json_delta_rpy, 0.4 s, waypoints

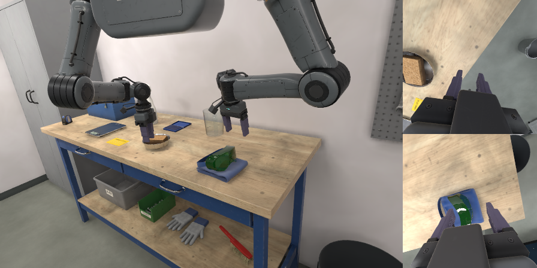R 260 -112 174, 20 -7 -98, -36 -93 0, 74. L 180 269 137, 0 0 -100, -98 -18 0, 35. Base. Camera -611 -398 528, 83 42 -37, 42 -90 -8

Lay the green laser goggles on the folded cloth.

{"right": {"position": {"x": 3.4, "y": -3.2, "z": 3.1}, "rotation": {"roll": -0.1, "pitch": 0.1, "yaw": 0.6}}, "left": {"position": {"x": 0.4, "y": 0.1, "z": 0.5}, "rotation": {"roll": -0.2, "pitch": 0.3, "yaw": 0.1}, "grip": 0.36}, "base": {"forward": 0.1, "left": 0.0, "turn_left": 0.0}}
